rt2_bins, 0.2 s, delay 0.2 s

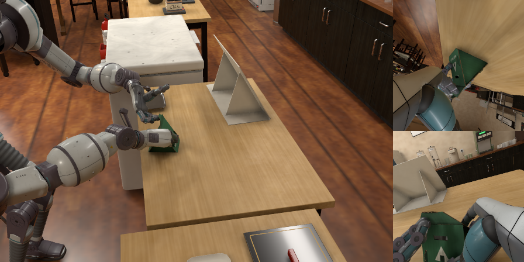R 713 21 805, -8 74 -67, 99 11 0, 47, tips 22 12 153, 22 103 154, 9 56 79. L 692 119 917, 87 -41 29, 15 76 63, 117, tips 21 14 152, 29 -117 156, 5 -131 154. Base. Camera 1062 -1297 1674, -14 84 -52, 99 15 -3

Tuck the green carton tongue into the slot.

0 128 128 128 128 128 128 186 128 128 128 128 128 128 128 128 128 127 132 129 122 137 127 1 128 128 128 128 128 128 128 128 128 128 128 128
